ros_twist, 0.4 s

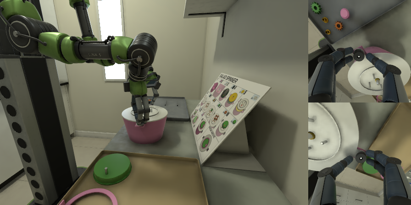R 557 -137 133, 4 -4 -100, 64 -76 5, 30, tips 0 -24 145, 12 23 146, -12 23 146. L 525 89 131, -4 2 -100, 88 -48 -5, 30, tips 0 24 145, 12 -23 147, -12 -23 147. Base. Camera 727 -580 336, -24 93 -29, 97 25 -1

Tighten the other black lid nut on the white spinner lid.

right_twist: {linear: {x: 0.002, y: 0.000, z: -0.001}, angular: {x: 0.00, y: 0.00, z: -0.03}}
right_gripper: {position: 0.023}
right_thumb: {thumb_x: 0.000, thumb_y: 0.009, thumb_z: 0.000}
right_index: {index_x: 0.000, index_y: -0.009, index_z: 0.000}
right_middle: {middle_x: 0.000, middle_y: -0.011, middle_z: 0.000}
left_twist: {linear: {x: -0.001, y: -0.001, z: 0.001}, angular: {x: 0.00, y: 0.00, z: -0.03}}
left_gripper: {position: 0.021}
left_thumb: {thumb_x: 0.000, thumb_y: -0.012, thumb_z: 0.000}
left_index: {index_x: 0.000, index_y: 0.015, index_z: 0.000}
left_middle: {middle_x: 0.000, middle_y: 0.013, middle_z: 0.000}
cmd_vel: {linear: {x: 0.000, y: 0.000}, angular: {z: 0.000}}
